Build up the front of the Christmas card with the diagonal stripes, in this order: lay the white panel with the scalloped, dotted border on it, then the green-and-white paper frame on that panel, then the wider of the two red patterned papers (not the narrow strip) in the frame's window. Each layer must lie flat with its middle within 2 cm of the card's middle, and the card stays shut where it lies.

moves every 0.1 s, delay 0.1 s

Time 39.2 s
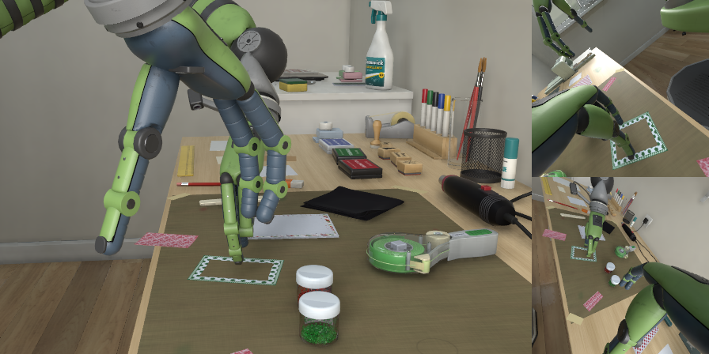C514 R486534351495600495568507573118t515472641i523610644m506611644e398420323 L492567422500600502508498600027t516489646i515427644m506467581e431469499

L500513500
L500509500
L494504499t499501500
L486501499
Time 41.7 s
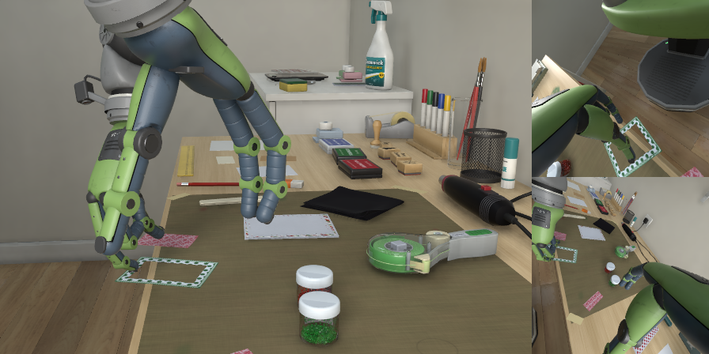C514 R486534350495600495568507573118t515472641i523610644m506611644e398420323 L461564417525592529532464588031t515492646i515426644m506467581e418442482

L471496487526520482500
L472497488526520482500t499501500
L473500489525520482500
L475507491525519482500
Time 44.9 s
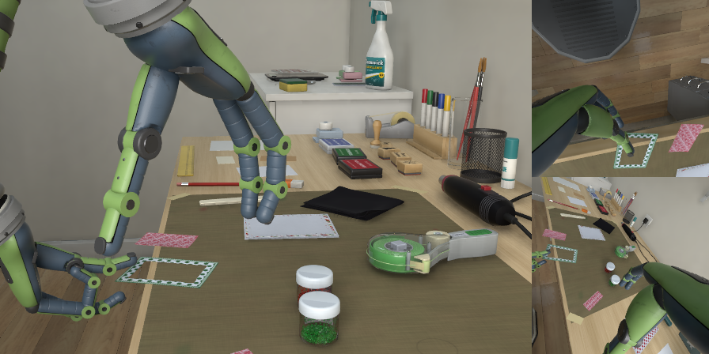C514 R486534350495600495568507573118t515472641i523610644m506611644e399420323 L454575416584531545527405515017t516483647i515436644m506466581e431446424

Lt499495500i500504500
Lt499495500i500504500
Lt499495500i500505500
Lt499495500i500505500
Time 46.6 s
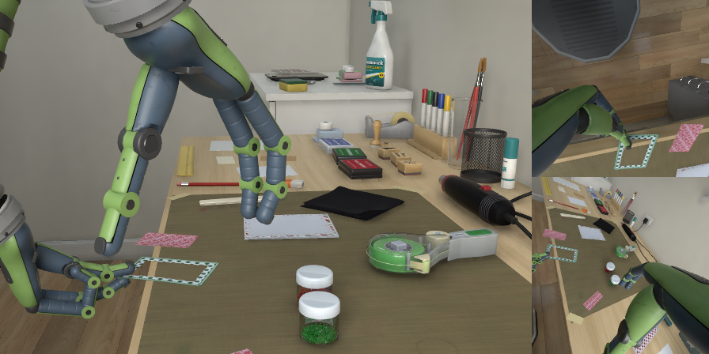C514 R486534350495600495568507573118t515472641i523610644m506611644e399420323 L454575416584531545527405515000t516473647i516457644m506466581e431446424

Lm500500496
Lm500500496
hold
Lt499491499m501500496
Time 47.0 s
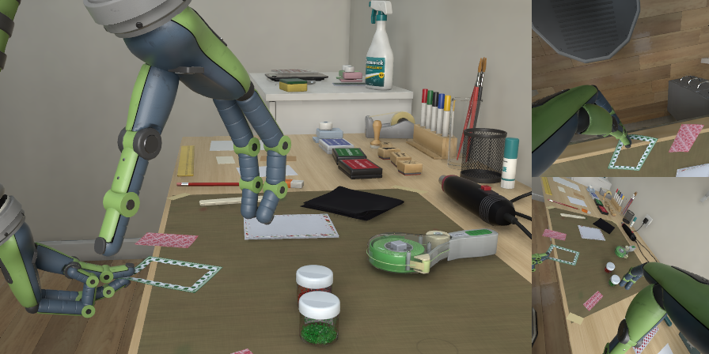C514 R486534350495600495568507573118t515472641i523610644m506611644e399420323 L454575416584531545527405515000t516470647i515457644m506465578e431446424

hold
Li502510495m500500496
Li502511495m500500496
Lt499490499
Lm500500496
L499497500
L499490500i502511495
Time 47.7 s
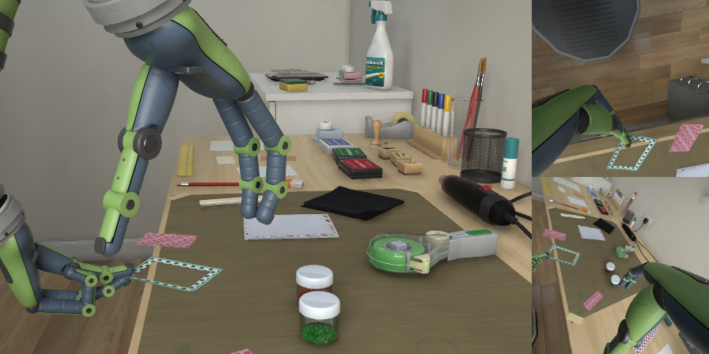C514 R486534350495600495568507573118t515472641i523610644m506611644e399420323 L454575416584531545527405515000t516470646i515458644m506464576e431446424

L499479500m500500496
L499467500
L503459503500499500500
L513458511500496500500m501500496
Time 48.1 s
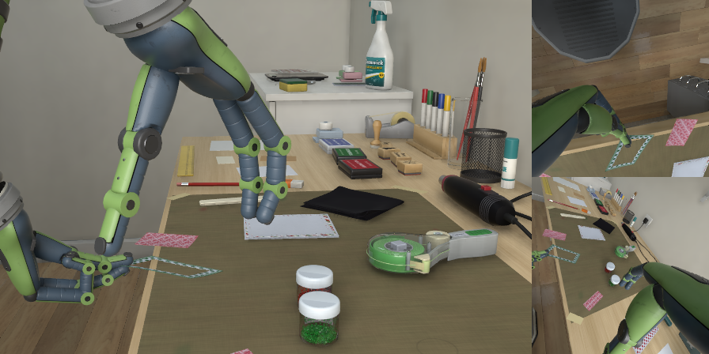C514 R486534350495600495568507573118t515472641i523610644m506611644e399420323 L454570416584531545527405515000t516470646i515458644m506463574e426441428

L525463522500492500500
L539476533500488501500
L548487540499485501500m500500496
L554495545499484501500
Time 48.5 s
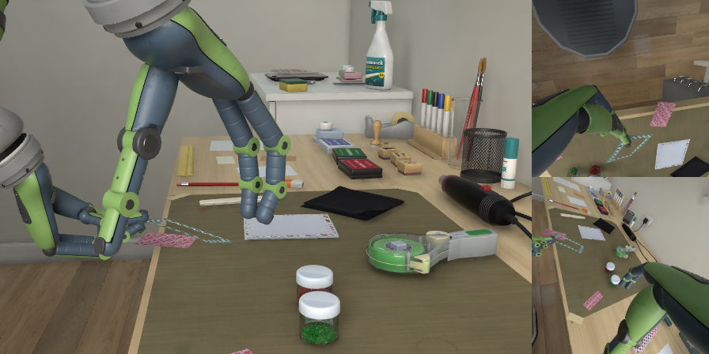C514 R486534350495600495568507573118t515472641i523610644m506611644e399420323 L461558421580531551527405517000t516470646i515458644m507463573e418433439

L555497546499484500500
L555498547499484500500
L555499547499484501500m500500496
L555500547499484501500
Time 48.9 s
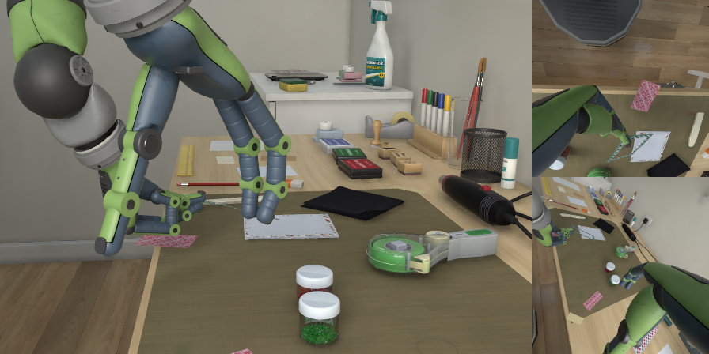C514 R486534350495600495568507573118t515472641i523610644m506611644e399420323 L478557436570533564524406522000t516470646i515458644m506463572e421435449

L551502543497485503500
L539508534493488506500
L526514523488492509500m500500497
L514519513485496510500
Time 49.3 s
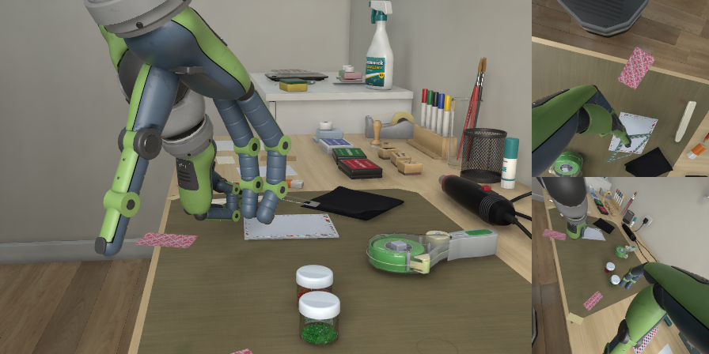C514 R486534350495600495568507573118t515472641i523610644m506611644e398420323 L494558451556537574523407529000t516470646i515458644m506463570e426440455

L507518507485499510500
L503512504t499490500
L500506501494501503500
hold
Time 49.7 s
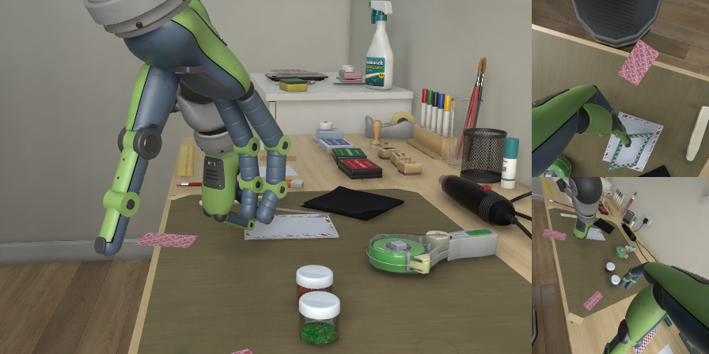C514 R486534350495600495568507573118t515472641i523610644m506611644e398420323 L497565454549554569532416544000t516469646i515458644m506463570e429444463

Lm501500497
hold
hold
Lm500501497
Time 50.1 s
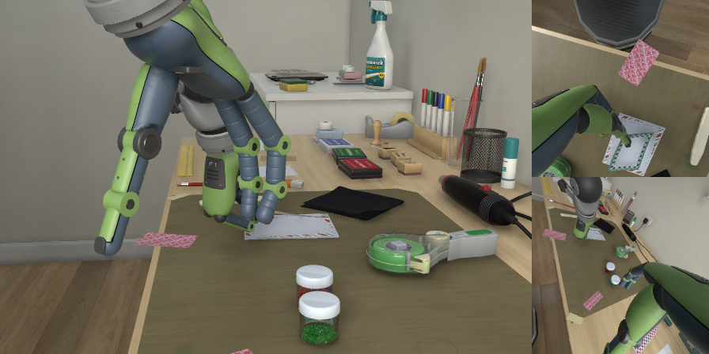C514 R486534350495600495568507573118t515472641i523610644m506611644e398420323 L497566454549556567533417545000t516470647i515458644m507463569e429444464

hold
L500498499
hold
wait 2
L500499501494492504500
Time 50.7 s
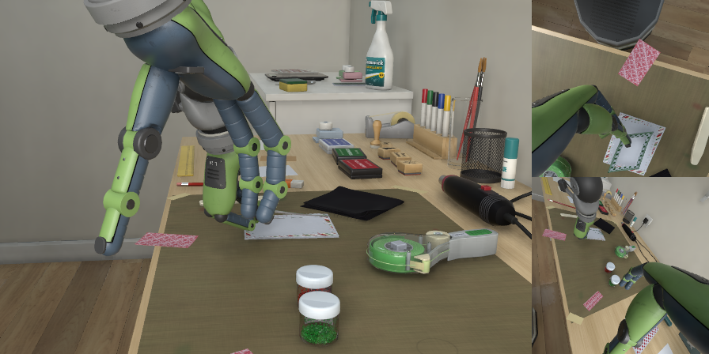C514 R486534350495600495568507573118t515472641i523610644m506611644e398420323 L498565454549556567532417545000t516470647i515458644m507463569e429444464

L502498502489485507500t499492499i501507496m500501499
L504498504484479509500t499500500i501495499m500500502
L504498505482477509500t498507500i499482500m500502506
L503499506480477508500t498510500i499482500m500503510
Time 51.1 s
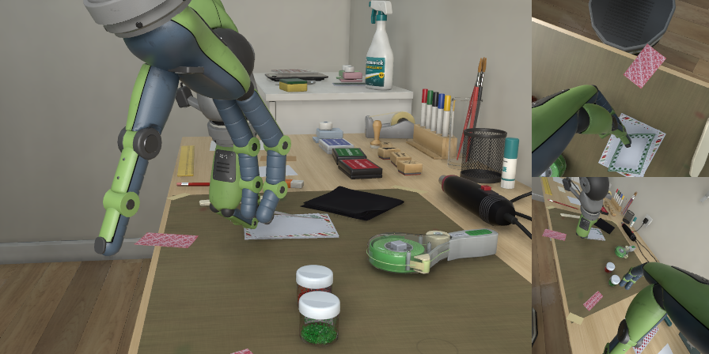C514 R486534350495600495568507573118t515472641i523610644m506611644e398420323 L498566454537564567531423557000t517470646i515457644m506463570e429446467

L502499506480477507500t498509500i500486500m500504507
L501499506479477505500i501495500m500502505
L501499506479476504500t499502500m500500503
L500500507479476502500t499500500i500501500
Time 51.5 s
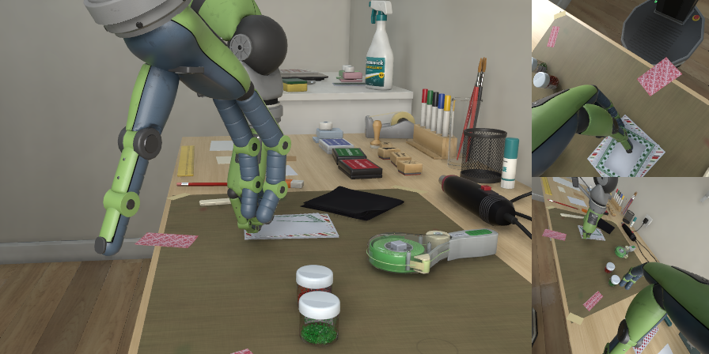C514 R486534350495600495568507573118t515472641i523610644m506611644e398420323 L497566455514580558519441578011t516479647i515438644m506467577e430450477

L500500507479477501500m501500503
L499501507479482500500
L499501506479488500500m500500503
L498502506479494499500
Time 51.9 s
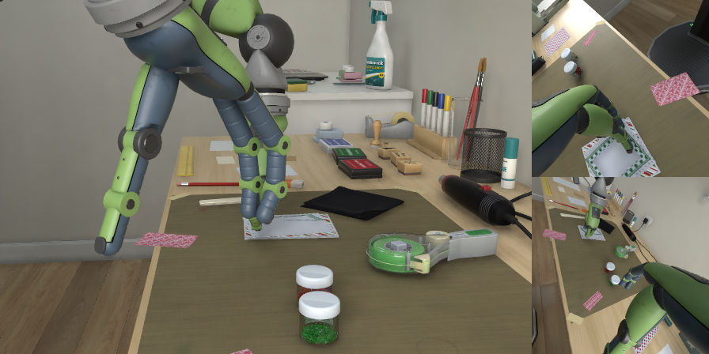C514 R486534350495600495568507573118t515472641i523610644m506611644e398420323 L497567456500592539498461592011t517479647i515439644m507467578e427453487

L498501506480497499500
L499501504486499499500
L499500502492500499500m500499502
hold
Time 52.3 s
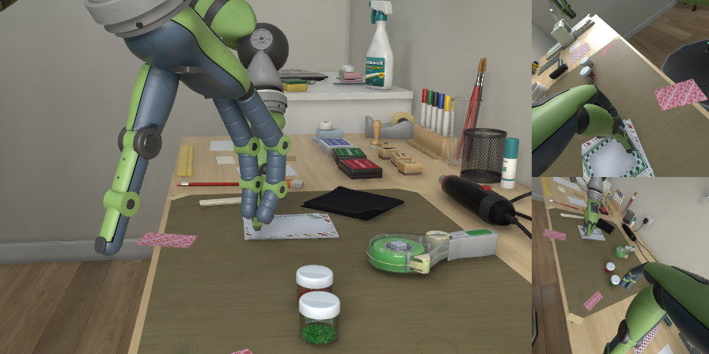C514 R486534350495600495568507573118t515472641i523610644m506611644e398420323 L496568457498598518493482598011t516479647i515439644m506467579e423458498

L499499500
hold
hold
L500490497t499506500i500494500
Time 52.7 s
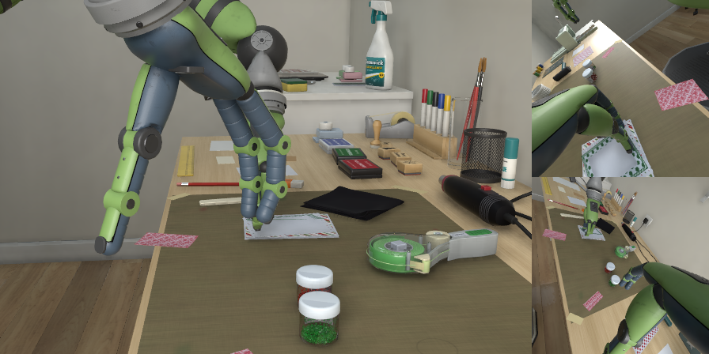C514 R486534350495600495568507573118t515472641i523610644m506611644e398420323 L496569457499599516493484599011t516479647i515439644m506467579e423459499

L499479494t499512499i500489500
L495466490502501499500t499512499i500489500
L488460487506503498500
L472469482515508496500
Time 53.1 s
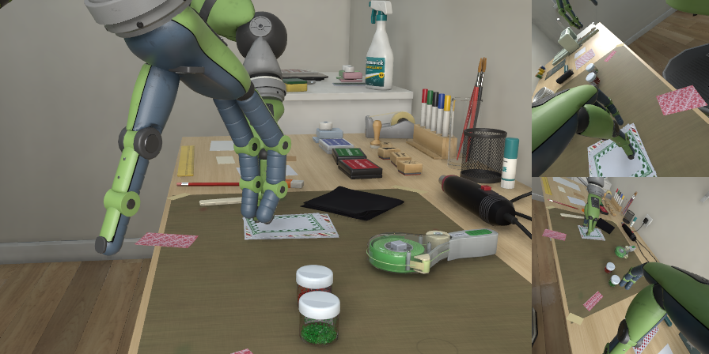C514 R486534350495600495568507573118t515472641i523610644m506611644e398420323 L496562455499599516493484598026t516488646i515428644m506467580e421456498

L456483477523513494500
L443496474528516493500
L438503473531517492500
L436506474531518492500e483465452
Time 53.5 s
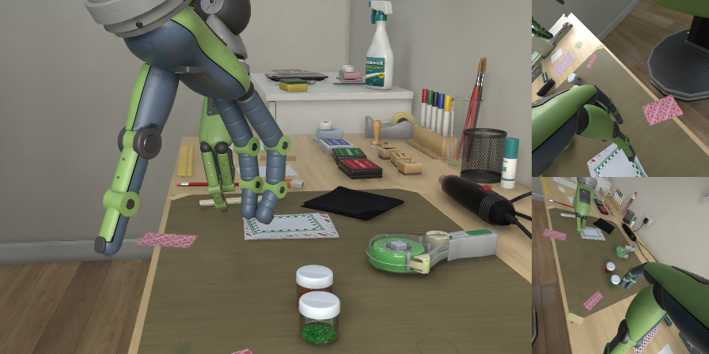C514 R486534350495600495568507573118t515472641i523610644m506611644e398420323 L483556450510592539504460592028t516490646i515427644m506467580e414443488

L436508474532518492500e489472451
L436509474532518492500
L438511475532518492500
L444518479531518491500
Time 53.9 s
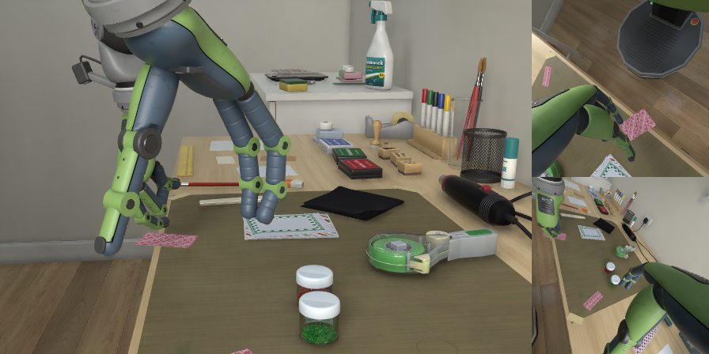C514 R486534350495600495568507573118t515472641i523610644m506611644e399420323 L463558443528571565516430570028t516490646i515427644m506467580e409433472

L454527483530517491500
L469538489527515492500
L484543494523513493500
L497539503517510495500
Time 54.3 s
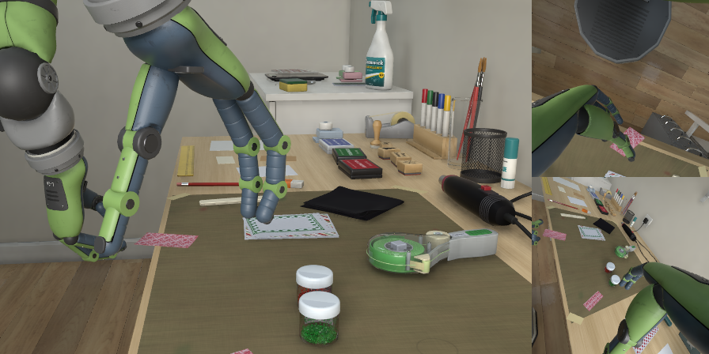C514 R486534350495600495568507573118t515472641i523610644m506611644e399420323 L450566439547543577519410539028t516490646i515427644m506467580e418434451

L504530511512507497500
L509518518506504498500
L512508520
L509502516
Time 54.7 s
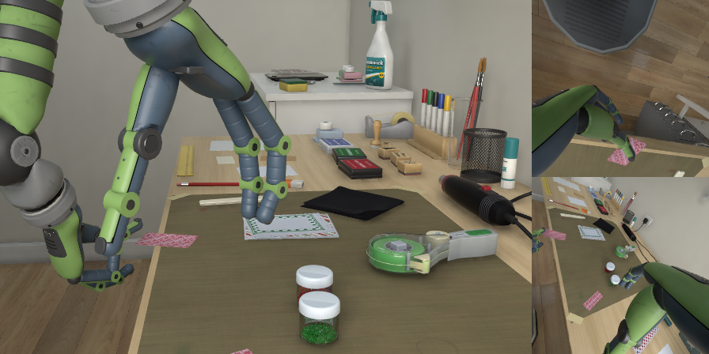C514 R486534350495600495568507573118t515472641i523610644m506611644e398420323 L452575442554531578518405525028t516490646i515427644m506467580e431444437

L505500509
hold
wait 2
Lt499495500i500505500
hold
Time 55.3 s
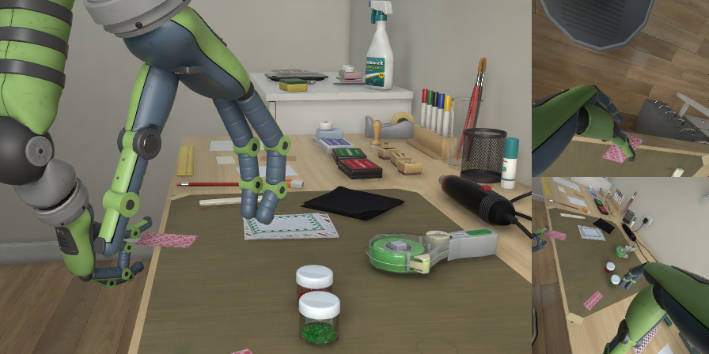C514 R486534350495600495568507573118t515472641i523610644m506611644e398420323 L454575445554531578518405526028t516490646i515427644m506467580e432445440

Lt499495500i500505500
Lt499495500i500505500
Lt499495500i500505500
Lt499495500i500505500
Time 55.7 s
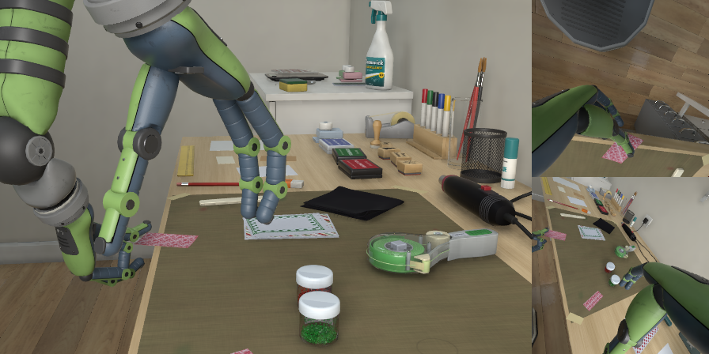C514 R486534350495600495568507573118t515472641i523610644m506611644e398420323 L454575445554531578518405526019t516484647i515433644m506466580e432445440

Lt499495500i500505500
Lt499495500i500505500
Lt499495500i500505500
Lt499495500i500505500
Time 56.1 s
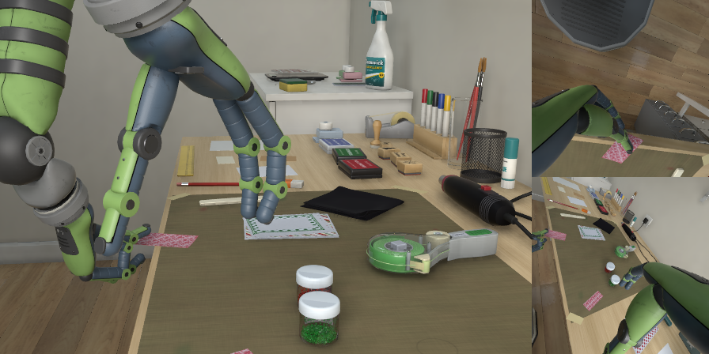C514 R486534350495600495568507573118t515472641i523610644m506611644e398420323 L454575445554531578518405526011t516479647i515440644m506466580e432445440

Lt499495500i500505500
Li500505500
Lt499496500i500506500
Lt499496500i500506500
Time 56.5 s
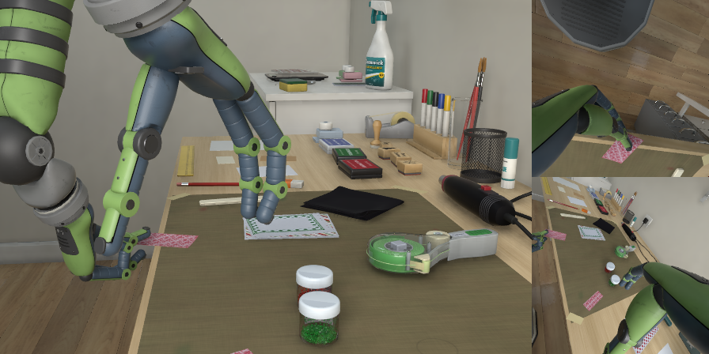C514 R486534350495600495568507573118t515472641i523610644m506611644e398420323 L454575445554531578518405526004t516475647i516445644m506466580e432445440

Lt499496499i500506499
Li500506499
Lt499496500
Lt499495499
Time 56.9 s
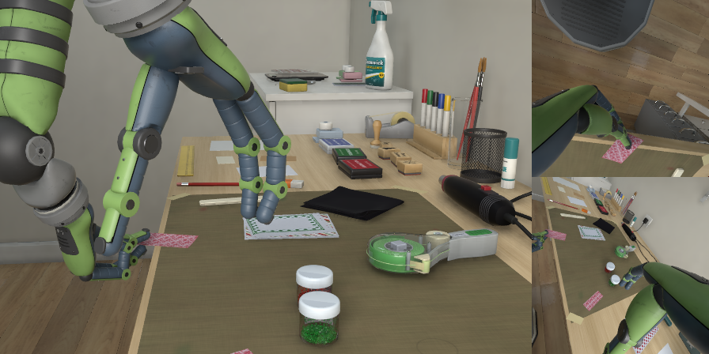C514 R486534350495600495568507573118t515472641i523610644m506611644e398420323 L454575445554531578518405526000t516472646i516453644m506466580e432445440

Li500504500
Lt499495499
Lt499495500i500505500
Lt499498500i500503498
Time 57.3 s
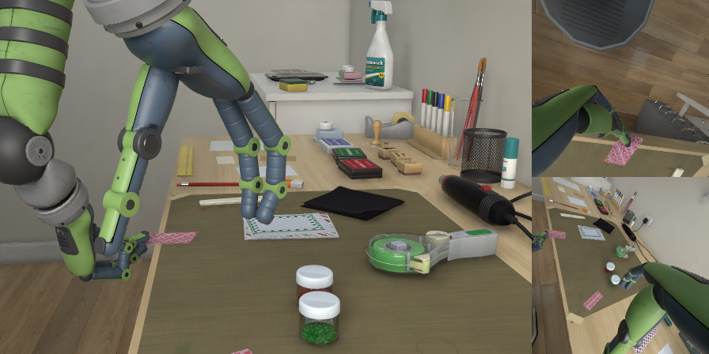C514 R486534350495600495568507573118t515472641i523610644m506611644e398420323 L454575445554531578518405526000t516469646i515454645m506466580e432445440

Lt499493500i501507497m501501499
Lt499489499i501510495m501500496
Lt499488499i502511495
Lm500500496
L499498500m500500496
L499491500t499488499m500500496
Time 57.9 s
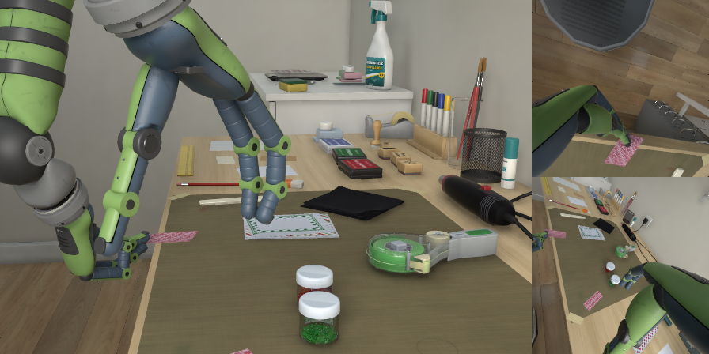C514 R486534350495600495568507573118t515472641i523610644m506611644e398420323 L454575445554531578518405526000t516469646i516455644m507465578e432445440

L499481500m500500496
L500468500m500500496
L502460501
L515458505500498500500m500500496
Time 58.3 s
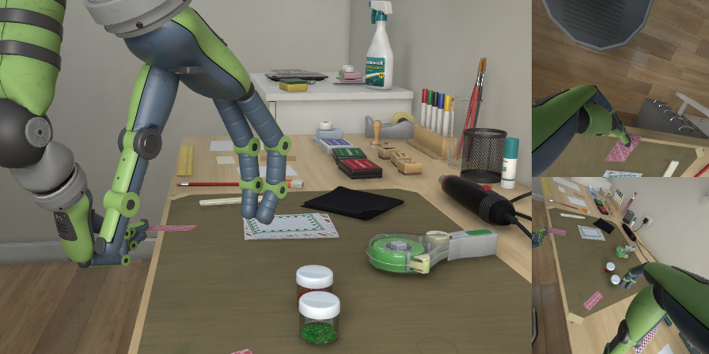C514 R486534350495600495568507573118t515472641i523610644m506611644e398420323 L454569445555531578518405526000t517469646i516455644m506464576e428441442

L531462510500495500500
L549474515499492500500m500500496
L561485518499490501500
L568494521499489501500m501500496
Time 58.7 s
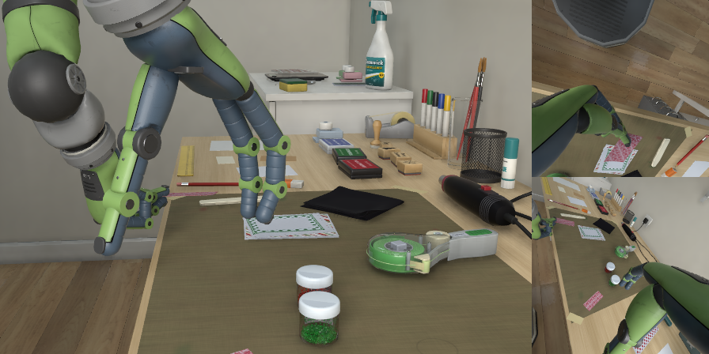C514 R486534350495600495568507573118t515472641i523610644m506611644e399420323 L464558448550532580517405527000t516469646i516455644m506464574e419434450

L570498522499489501500
L567501521496490502500m500500496
L559504519492491503500
L543508515486494505500
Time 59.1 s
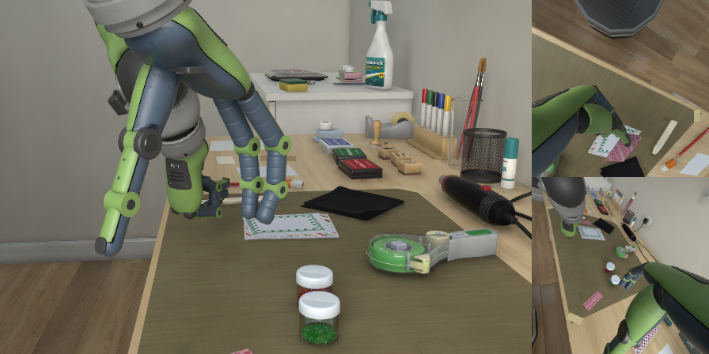C514 R486534350495600495568507573118t515472641i523610644m506611644e398420323 L486558455539535585515406532000t517469646i516455644m506464573e426440453

L526512511481497507500m501500496
L512515508478499508500
L505515506478500508500
L502511503483500506500m500500496
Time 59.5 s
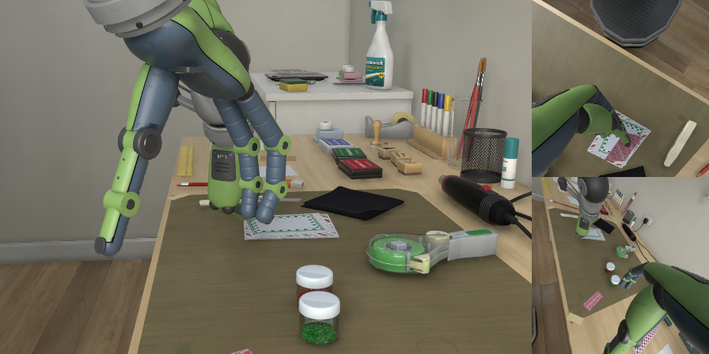C514 R486534350495600495568507573118t515472641i523610644m506611644e398420323 L495563458531555578521416550000t517469646i516455645m507464572e429444462

hold
L500501500
Lm500499496
hold
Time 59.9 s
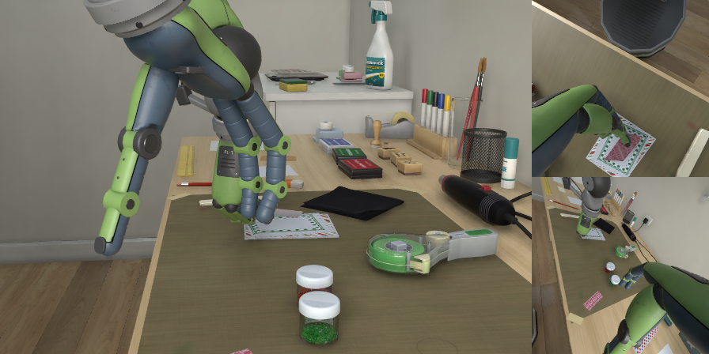C514 R486534350495600495568507573118t515472641i523610644m506611644e398420323 L495566458529564571524423560000t516469646i516455645m506464570e429446469

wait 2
L501497500500498500500
L504495500500496500500
L509494500500492500500
L512496500500489500500
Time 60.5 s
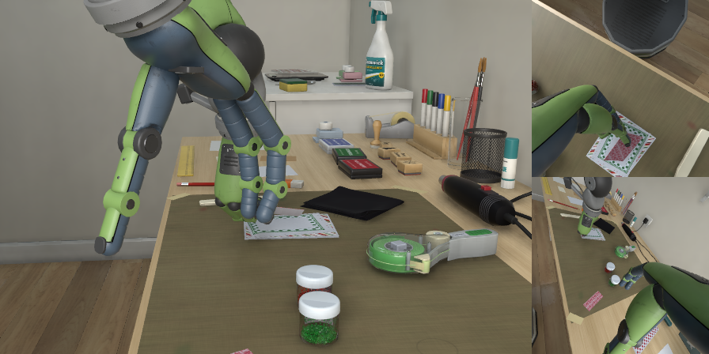C514 R486534350495600495568507573118t515472641i523610644m506611644e398420323 L496565458527564571523424560000t516469646i516455645m506464568e429446469

L513499499500488500500
L511502499500490500500
L507503499
L503503500
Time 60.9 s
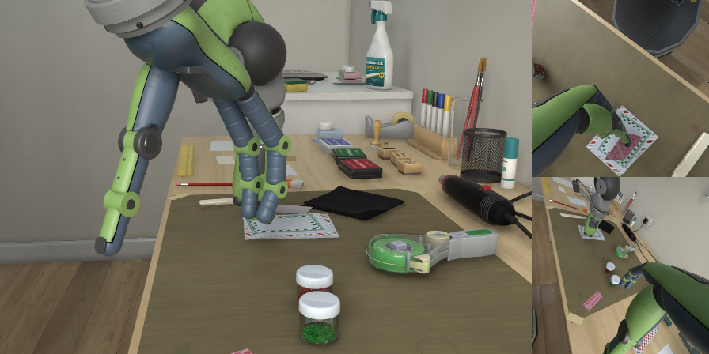C514 R486534350495600495568507573118t515472641i523610644m506611644e398420323 L500565458518565574515424563000t516469646i516455645m506464568e432449467

hold
hold
L499500500
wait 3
L500498502493500501500t499490499i501509495m501500499
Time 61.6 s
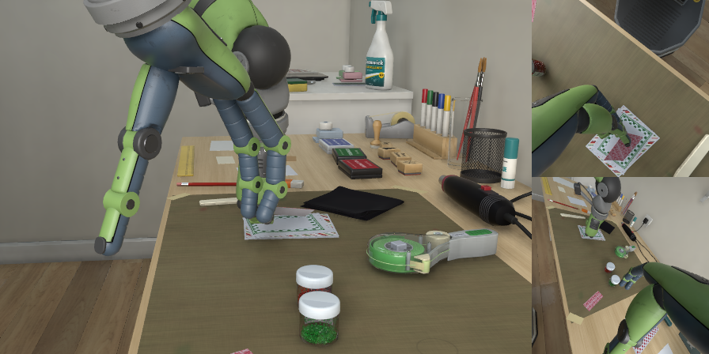C514 R486534350495600495568507573118t515472641i523610644m506611644e398420323 L500566458517565574515424563000t516469646i516455645m506464568e433450467

L500498504485500503500t499497500i500501497m500500502
L501498507478499504500t499504500i500492499m500502508
L501499508475500505500t499507501i500489500m500503511
L501500508475500505500t498508500i500489500
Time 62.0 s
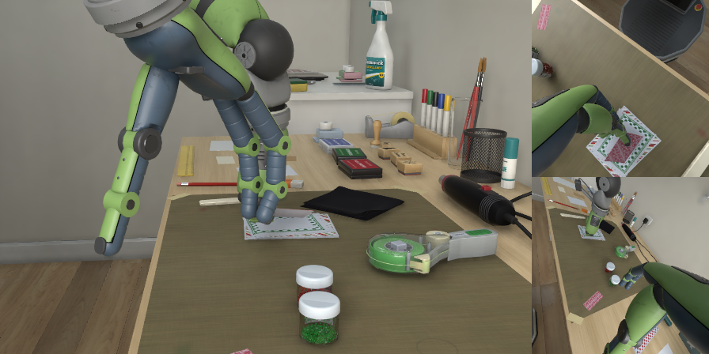C514 R486534350495600495568507573118t515472641i523610644m506611644e398420323 L500566459515574566516432572000t517468646i515452643m506464571e432451473

L501500508475500505500t498505500i499494500m500501506
L501501507475500505500i500499500
L501501507475500505500t499500500
L501502507475500506500
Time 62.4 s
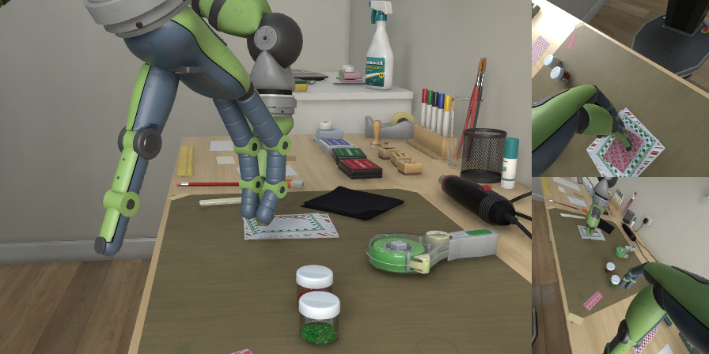C514 R486534350495600495568507573118t515472641i523610644m506611644e398420323 L500567460510590543520456587005t516475647i515442643m506467578e429456487

L501502507476500505500m500499503
L501501505482500504500
L500500503
hold
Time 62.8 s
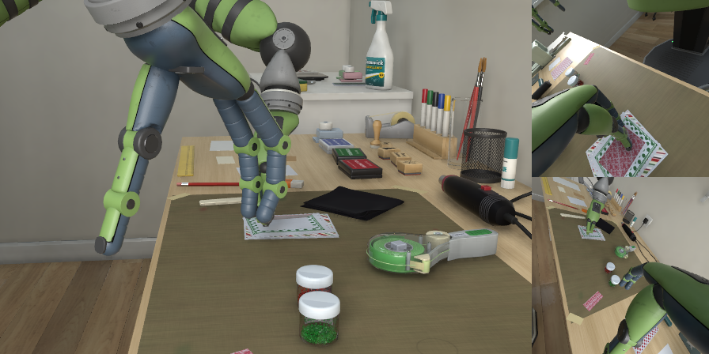C514 R486534350495600495568507573118t515472641i523610644m506611644e398420323 L501568460504598518522481596005t516475647i515443644m506467579e428464498

hold
hold
L498494498t499503500i500497500
L498486496t499509500i500492500
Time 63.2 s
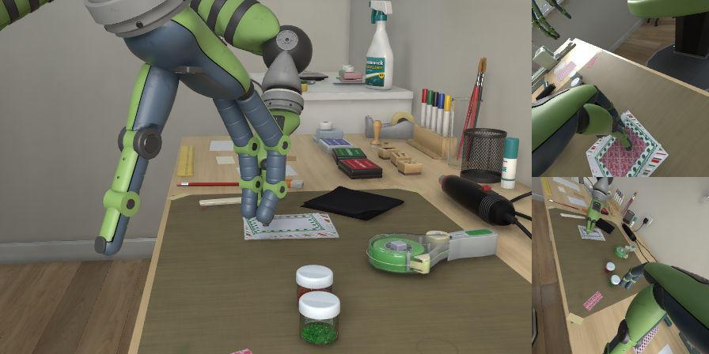C514 R486534350495600495568507573118t515472641i523610644m506611644e398420323 L501568460503599515522485596005t516475647i516442644m506467579e428466500

L498475494t499515500i500487500
L497465492t499518499i500484500
L496459487t499519498i500483500e490482495
L495455480t499519497i500482500
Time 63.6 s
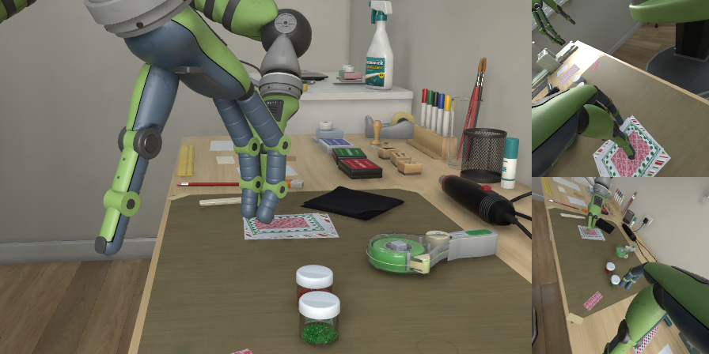C514 R486534350495600495568507573118t515472641i523610644m506611644e398420323 L500561459504599515522484596029t516491646i515427644m506467581e426462499

L493454471t499516497i500484500
L492455465
L491456461
L491459461
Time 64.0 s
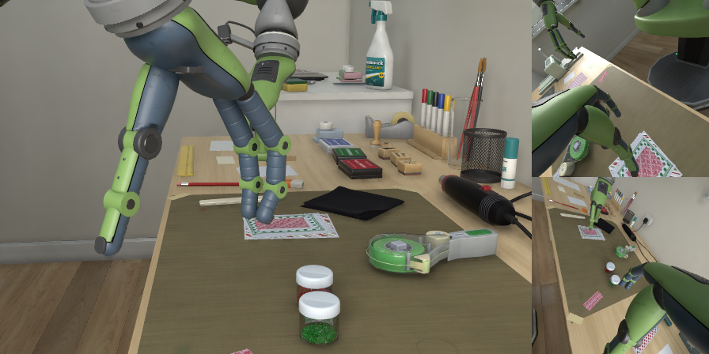C514 R486534350495600495568507573118t515472641i523610644m506611644e399419323 L498546450504599515522484596056t515509643i515408644m506466581e423455496

L493470471
L495483483
hold
hold
